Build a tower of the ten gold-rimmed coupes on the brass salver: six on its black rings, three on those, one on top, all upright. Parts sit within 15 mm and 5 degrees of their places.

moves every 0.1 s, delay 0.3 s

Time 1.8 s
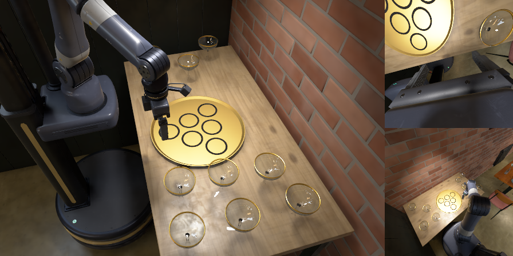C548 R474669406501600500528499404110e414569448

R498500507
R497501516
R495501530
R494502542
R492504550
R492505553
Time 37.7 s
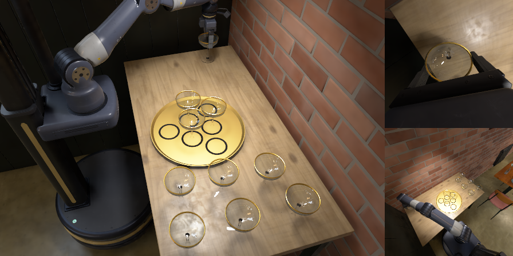C548 R518690568500600500519500402100e453613516

R501488449500488501500
R501490447500487501500
R501493448500487500500
R500495447500486500500
R499497447500486500500
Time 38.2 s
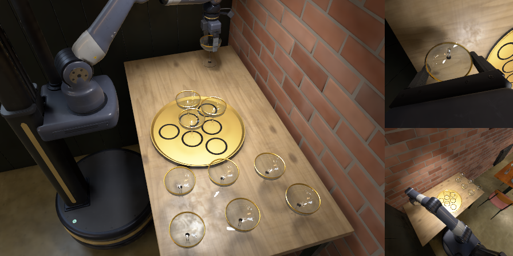C548 R519681543500600500536500407100e451597501

R499500447500486500500
R498502447500487500500
R497505448500487500500
R495508448500488500500
R493513450500489500500
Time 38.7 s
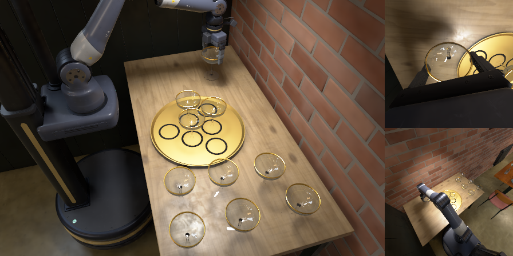C548 R520680515500600501559501420100e448588487

R493515455499491500500
R492517463499494500500
R493515473500496500500
R494510484
R496506492
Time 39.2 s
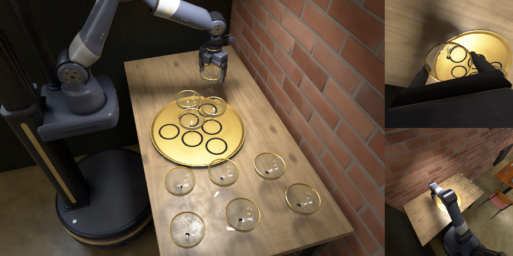C548 R519686489500600501575501434100e447585475

R498502497
hold
hold
hold
hold
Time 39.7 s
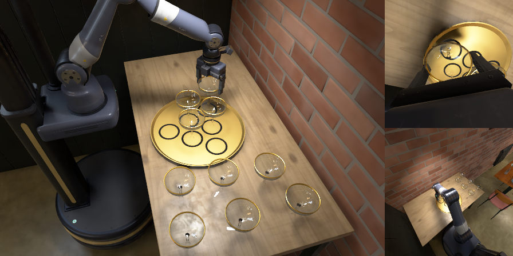C548 R517692480500600501577501437100e448585471

hold
R500499500
hold
R499499500
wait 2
R497501496
R496504493499500499500
R496506493
R497505495500500500500
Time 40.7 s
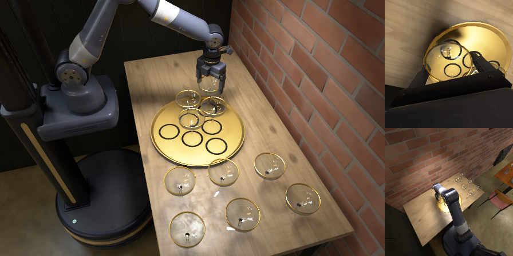C548 R517692480500600501577501437100e448585472

R498505497
R499503498
R499501499
R499500499500500500510
R499500500
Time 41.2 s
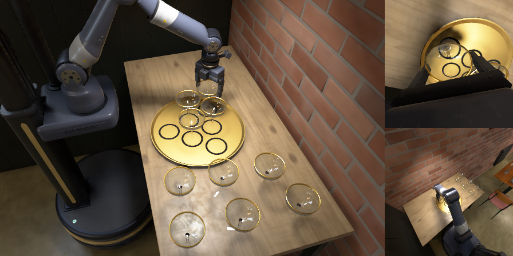C548 R516695478500600500577500437100e449585471

hold
hold
hold
hold
R499492499
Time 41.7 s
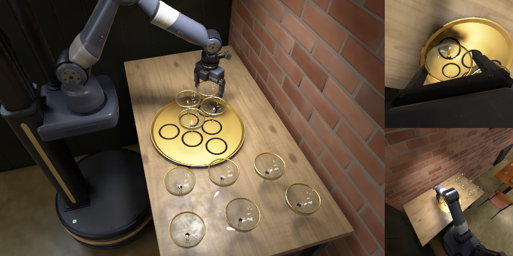C548 R516695478500600500577500437110e449585471

R499485499
R497478499
R495475498500502500500
R492477496500508500500
R489484495500513500500
R488489494500516500500
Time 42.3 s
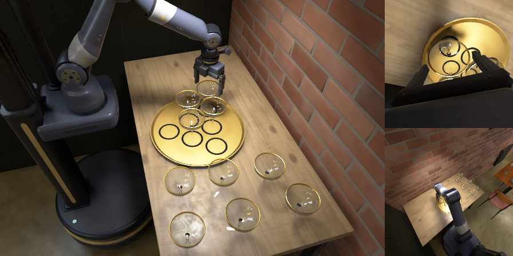C548 R515689477500600500577500436110e446583470

R489490494500517500500
R489492494500517500500
R489493495500517500500
R488494495500518500500
R487494494500518500500
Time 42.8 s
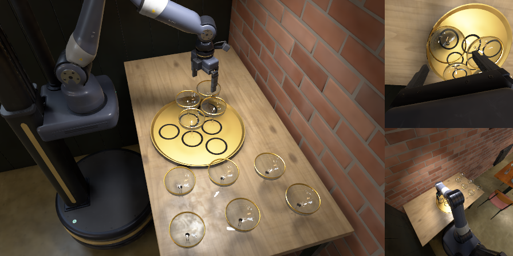C548 R510681475500600500558500419110e439578469

R487495493500517500500
R487495493500516500500
R485497493500515500500
R483499492500512500500
R486503493500507500500
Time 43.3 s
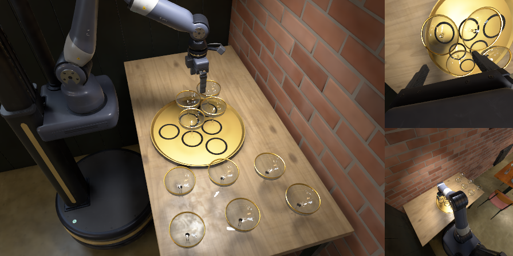C548 R503678471500600500528500404110e433574467

R491506496
R496505498
hold
hold
hold
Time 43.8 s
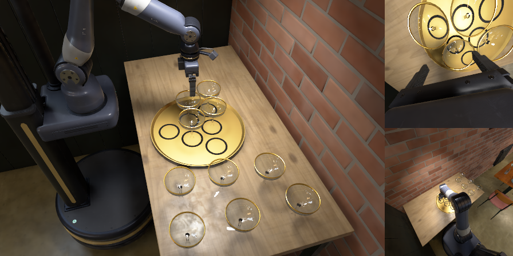C548 R497680468501600500514500401110e428572466

B500498500
B500491500
B500481500
B500471500
B501461501
B501454501
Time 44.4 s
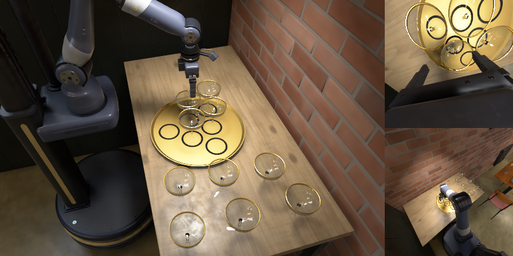C548 R497680466501600500514500401110e429572464

B500446500
B500441500
B501436501
B501433501
B501431500
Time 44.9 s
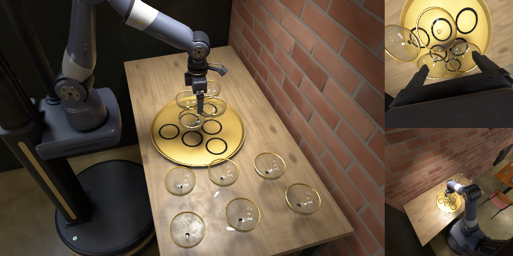C548 R504680443501600500514500401110e435572444

B501432500
B501434501
B500437501
B500442500
B501448500
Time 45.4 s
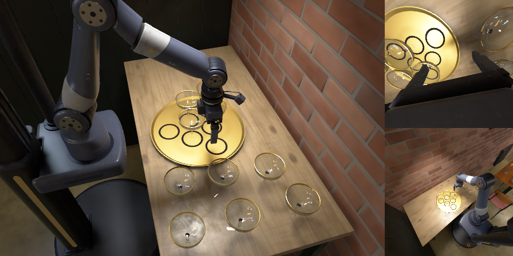C548 R515680408501600500514500401110e445572409

B501455500
B500464500
B500472500
B500482500
hold
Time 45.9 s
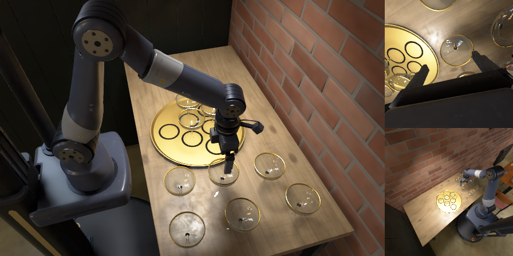C548 R524680381500600500515500401110e454572380

hold
hold
hold
hold
R498506501
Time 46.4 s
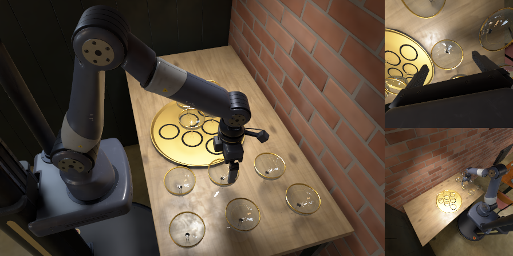C548 R525680375500600500515500401110e456572372

R497512502
R496518503
R496521503
R497525502
R498527501
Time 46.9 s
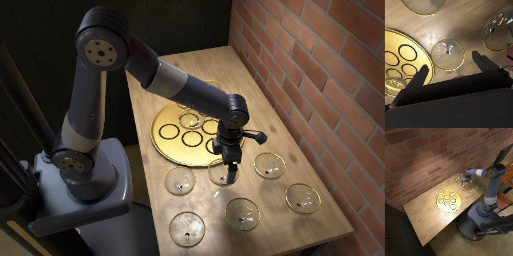C548 R524683376500600500515500401110e457573373

R500522500
R500514500
R499506499
hold
hold
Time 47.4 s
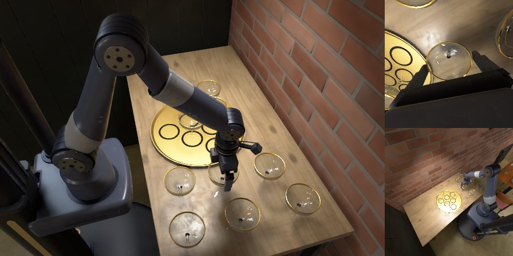C548 R524696377500600500515500401110e465576374

R500499500500500500497
hold
R499500500500500500497
R499500500500500500497
R499500500500500500497
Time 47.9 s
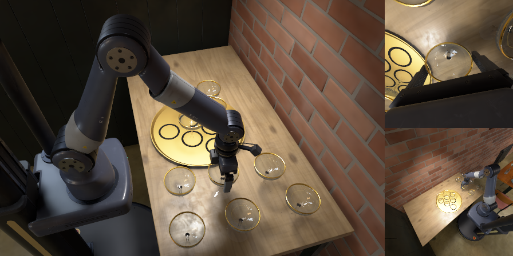C548 R524697377500600500515500401107e466577374

R500499500500500500497
R499499499500500500497
R499499499500500500497
hold
R500499500500500500497
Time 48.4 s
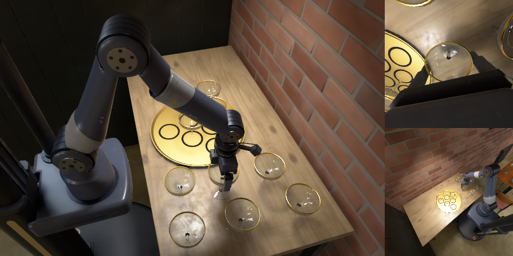C548 R524697377500600500515500401101e466577374

hold
hold
hold
R499494500
R499487501
R500480507501502500500
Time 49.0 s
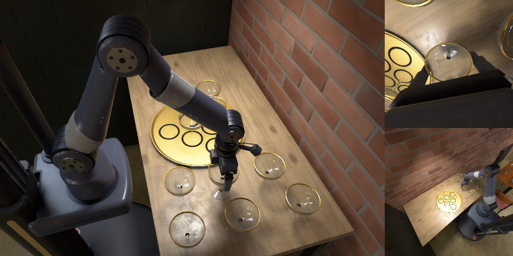C548 R524697377500600500515500401101e466577374

R501477514500505500500
R502480524500510500500
R502486531500514500500
R502492532500516500500
R502494531500516500500
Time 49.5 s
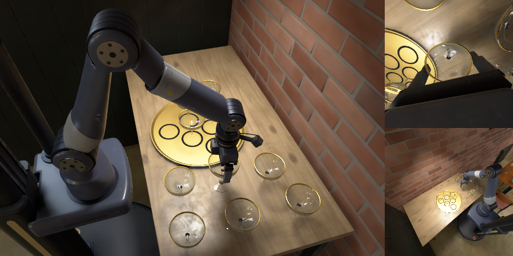C548 R524689381500600500509500400101e461575375

R501497530500516500500
R501498530500517500500
R502499530501517500500
R502501529501516500500
R501503531500516500500
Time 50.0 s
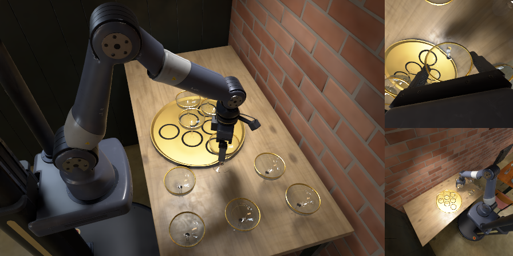C548 R525685399500600500479500402101e460575381

R500505532500516500500
R500508531500513500500
R500510528500510500500
R499511520
R499509510501502499500
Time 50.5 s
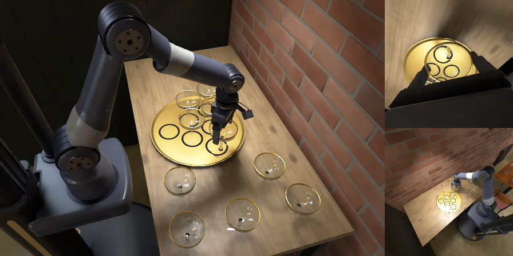C548 R525687416500600500451500413101e463577389

R499504503
hold
hold
hold
hold
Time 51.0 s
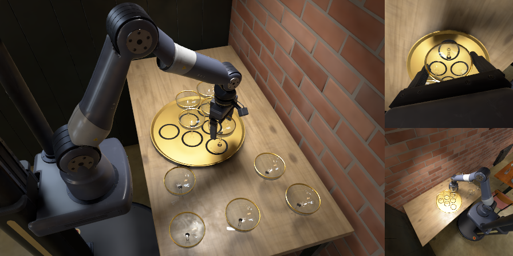C548 R525692423500600500445500417101e466581394

R500499498
hold
hold
R499499499
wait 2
R497501502
R494504505
R494506505
R495506503
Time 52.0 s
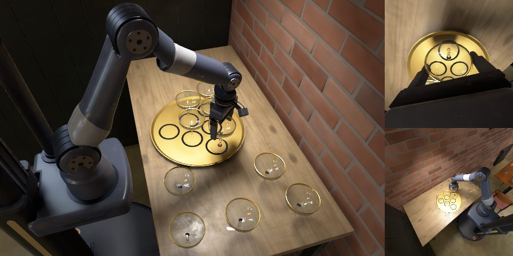C548 R525692423500600500445500417101e466580394

R497505501
R499503500
R500502499
R500501499499500500509
hold
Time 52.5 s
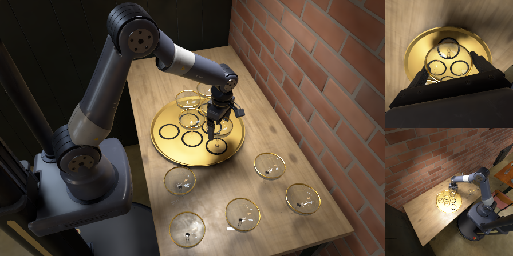C548 R523695425500600500445500417101e466581395

hold
R499499499
hold
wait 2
R499493500501500500500
R499486499
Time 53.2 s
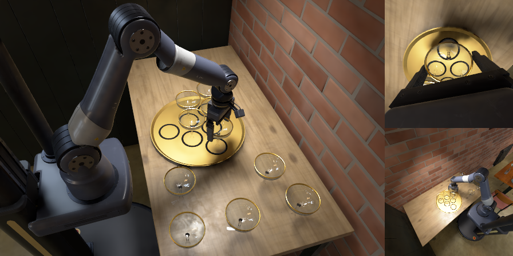C548 R523696425500600499445500417110e467582396

R498480497
R495478493500499500500
R488481481500497500500
R481487469500495500500
R476491460500492500500
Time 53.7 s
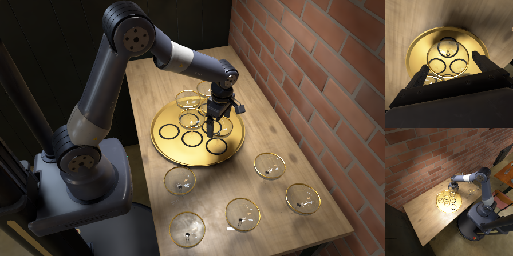C548 R522689425500600500445500416110e464580394

R473493457500490501500
R472495456500488501500
R471497455500487500500
R471499455500487500500
R472500454500488500500
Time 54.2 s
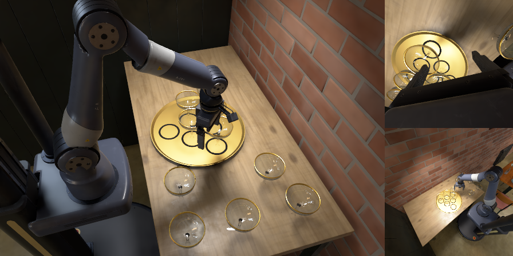C548 R511684406500600501457500410110e453572384

R473501455499489500500
R472503456499489500500
R475505461500491501500
R480507468500495501500
R488508478499498500500
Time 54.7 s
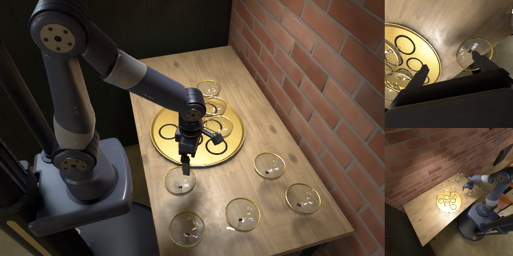C548 R497684381500600501479501402110e439566374

R493507488
R497504495
hold
hold
hold
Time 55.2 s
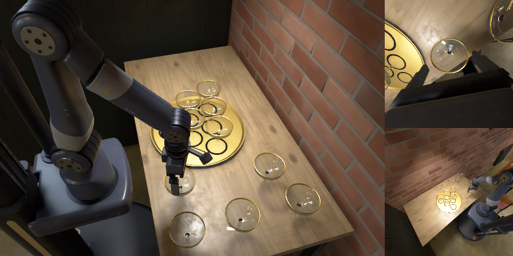C548 R489688369500600501486501401110e434565371

hold
R501500500
hold
hold
R500500500
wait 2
R500504499
R500510499
R500517500
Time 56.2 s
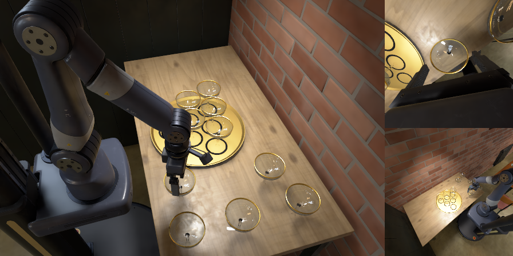C548 R489688369500600500486500401110e435565370

R500520500
R499517500
R499511499
hold
R500501500
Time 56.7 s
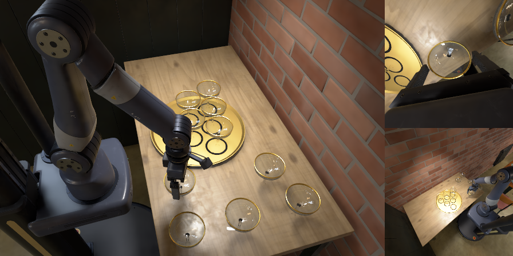C548 R490694369500600500486500401110e441567370

R500500500
R500500500500500500497
hold
hold
R500500499500500500497
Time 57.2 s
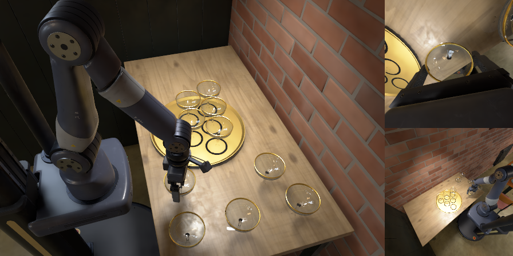C548 R489697369500600500486500401110e444568370

hold
R500500500500500500497
hold
R499499500500500500497
hold
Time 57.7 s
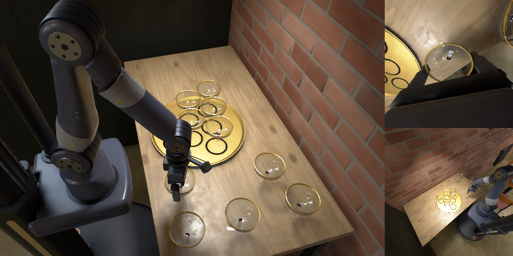C548 R490697369500600500486500401101e445568370

R500500500500500500497
R500500500
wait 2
R500493500
R499485501
R495479510500499499500
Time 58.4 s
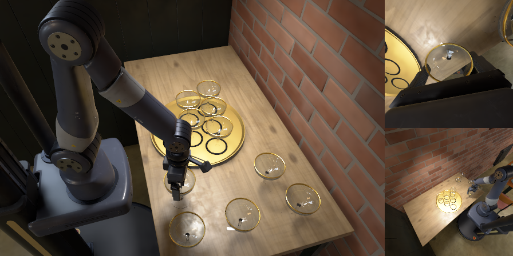C548 R489697369500600500486500401101e444568370

R490477521500497499500
R484478533500495500500
R480481542500494500500
R478485547500493500500
R478488549500492501500
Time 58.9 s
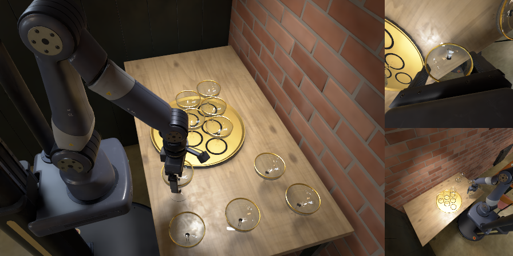C548 R487690373501600500487500401101e434565372

R479490550501491501500
R480492551501490500500
R481495551501490500500
R482498552501491501500
R484500553501491501500
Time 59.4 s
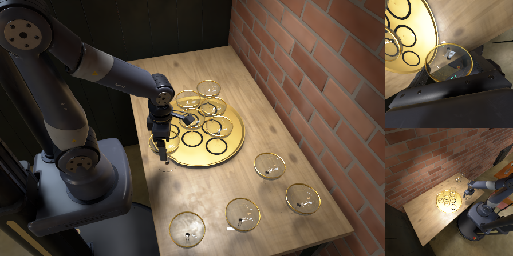C548 R476682398500600499501499400101e421564372

R487503553501491500500
R492509552501492500500
R499515549501493501500
R508520539501494501500
R514522528501496500500
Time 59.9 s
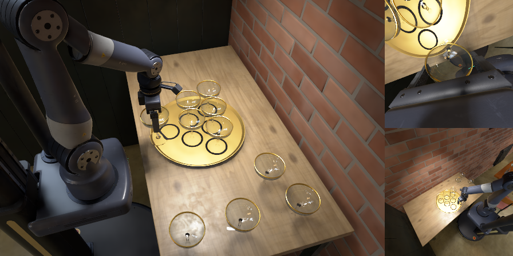C548 R466681426501600500518499402101e426565380

R514518514500498500500
R511511505
R506505501501500500500
hold
hold
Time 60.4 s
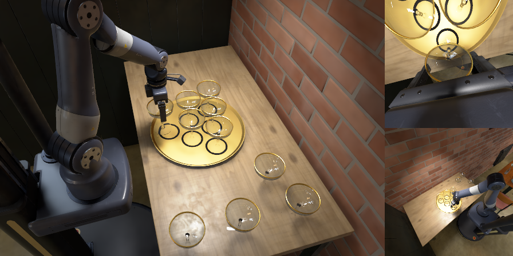C548 R469691445500600499527499404101e437570398

hold
hold
hold
R500498498
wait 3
R503502500
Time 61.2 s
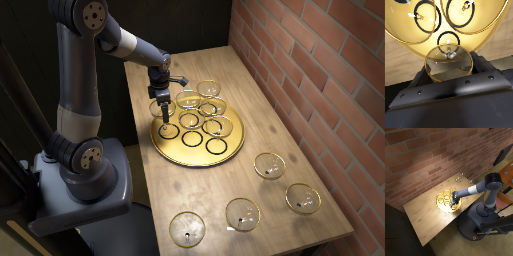C548 R471692445500600500527500404101e438571399

R506505500
R506507500
R504507499
R502505499
R501503499
R500502499
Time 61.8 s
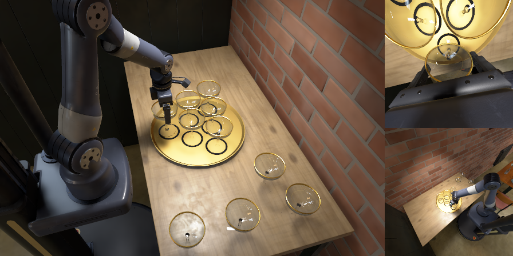C548 R473694445500600500527500404101e440572401

R500501499500500500509
hold
hold
hold
hold
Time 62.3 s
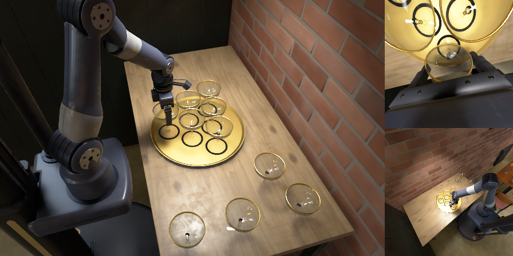C548 R473696445500600500527500404103e441572402

hold
R500492499
R500484498
R504476496
R511472492
R523474483
R534480473
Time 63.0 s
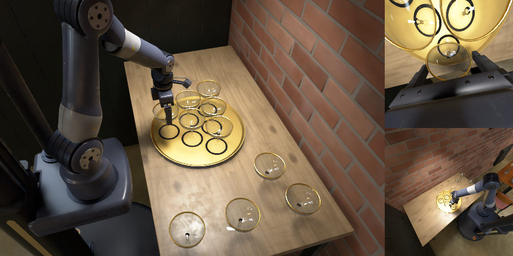C548 R473693445500600500527500404110e440571400

R542485468
R544488467
R545491467
R545494466
R545496466
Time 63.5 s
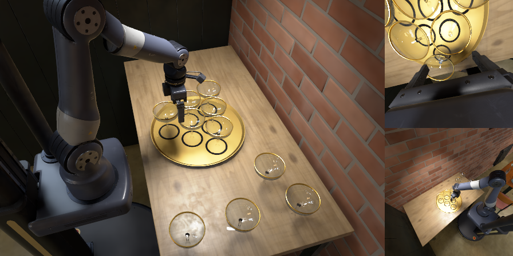C548 R487681435500600500527500404110e440569391

R546497466
R546498466
R545499466
R545500465500500500500
R545502466
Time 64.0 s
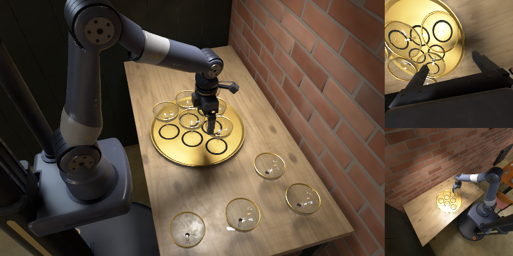C548 R512677418500600500527500404110e450571387

R545503466
R544505467
R544507467
R543510468
R537513472
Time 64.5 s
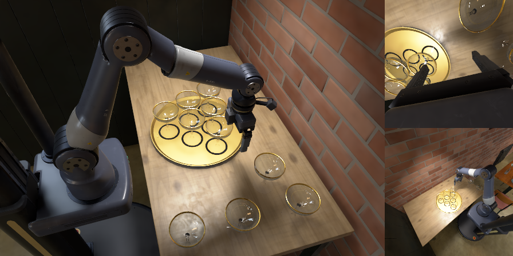C548 R537678400499600500527501404110e466578382

R530515477
R519514485
R509512493
R502506498
hold
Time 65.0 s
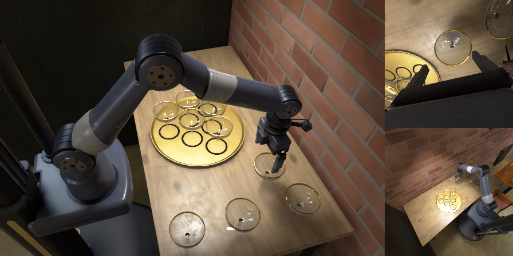C548 R559684384499600500527500404110e483591377

hold
hold
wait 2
R498499500
hold
R499499500
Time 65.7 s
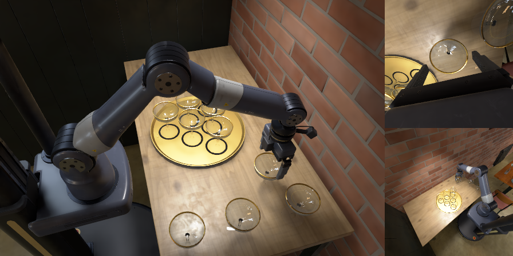C548 R562687383500600500527500404110e485593376

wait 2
R499504500
R499509499
R499516499
R499519499
R499517500
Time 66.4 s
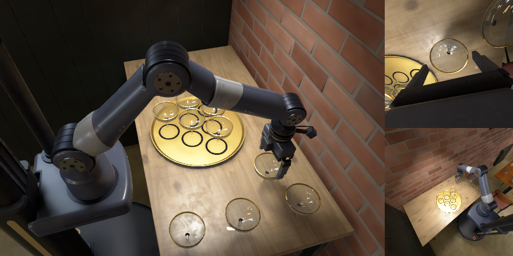C548 R561688383500600500527500404110e486593376

R499510500
R499504500
R499501499
hold
R499499499500500500497
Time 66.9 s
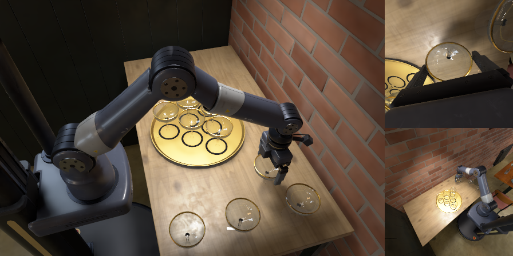C548 R562696383500600500527500404110e488596377

R499499500
R499499500500500500497
R499499500500500500497
R499499500500500499497
R499500499500500499497
